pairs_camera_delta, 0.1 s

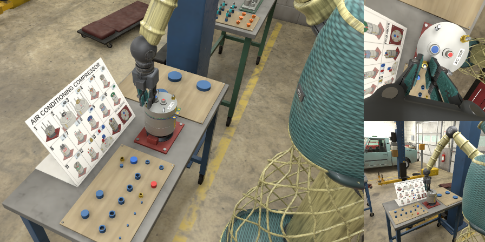R -130 -79 1212, -3 67 74, 93 29 -23, 18. Camera 991, 7 -72 -69

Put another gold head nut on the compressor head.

position x=-4 y=-6 z=-22 rotation rx=-0.1 ry=-1.7 rz=-1.6
